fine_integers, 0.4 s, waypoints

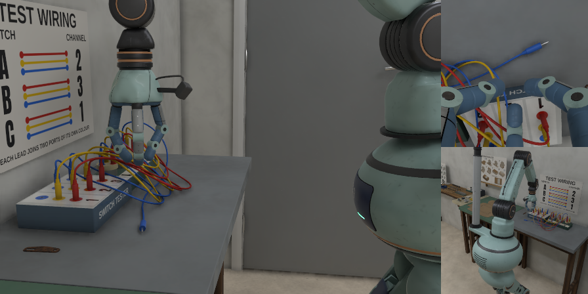R 473 133 121, -1 3 -100, 65 76 2, 24, tips 0 -20 146, 17 10 147, -18 10 147. Base. Camera 224 885 308, 13 -97 -22, -99 -14 0
47255,13340,12083,-10866,-29283,-367,2447,0,-2013,14645,1738,1011,14681,-1764,1038,14699,0,0,0

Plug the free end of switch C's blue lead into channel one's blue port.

45923,15801,5506,-12128,-28669,-525,2472,0,-1999,14640,1798,986,14631,-1776,1017,14649,14,1,0
